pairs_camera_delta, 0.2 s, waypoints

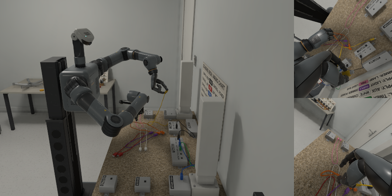R -67 134 1623, 5 93 36, 23 -36 91, 15, tips 17 25 124, 25 68 125, 6 43 75, -13 40 66. L 120 -48 1576, 82 56 -6, 56 -82 -9, 4, tips 18 -32 124, 25 -58 125, 6 -45 63, -14 -43 57. Base. Camera 808, 0 -94 -34

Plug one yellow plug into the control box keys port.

R: position x=-1 y=+7 z=+7 rotation rx=+0.4 ry=+0.2 rz=-0.2 grip=-1 thumb thumb_x=+0 thumb_y=+0 thumb_z=+0 index index_x=+0 index_y=+0 index_z=+0 middle middle_x=+0 middle_y=+0 middle_z=-1 ring ring_x=+0 ring_y=+0 ring_z=+0 | L: position x=+0 y=+0 z=-1 grip=-4 thumb thumb_x=+2 thumb_y=-10 thumb_z=-3 index index_x=-1 index_y=+10 index_z=-3 middle middle_x=+0 middle_y=+0 middle_z=+0 ring ring_x=+0 ring_y=+0 ring_z=+0 | base forward=+0 left=+0 turn_left=+0.0
